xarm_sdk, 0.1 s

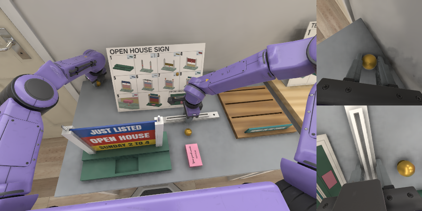R 446 -182 775, 0 0 -100, -100 -2 0, 31. L 717 278 784, 27 28 -92, 73 -68 0, 32. Base. Head -6 56. Camera 121 -7 1384, 56 -6 -83, -10 -99 0
right.set_servo_cartesian([446.0, -181.7, 774.8, 179.9, 0.0, -89.1])
right.set_gripper_position(282)
left.set_servo_cartesian([717.5, 277.9, 783.7, 179.8, -22.9, 47.4])
left.set_gripper_position(289)
base.move(0.0, 0.0, 0.0)
head.move(-5.9, 56.0)

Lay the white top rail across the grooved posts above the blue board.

right.set_servo_cartesian([446.1, -181.7, 778.6, 179.9, 0.1, -89.2])
right.set_gripper_position(193)
left.set_servo_cartesian([717.6, 278.0, 787.0, 179.8, -22.9, 47.4])
left.set_gripper_position(0)
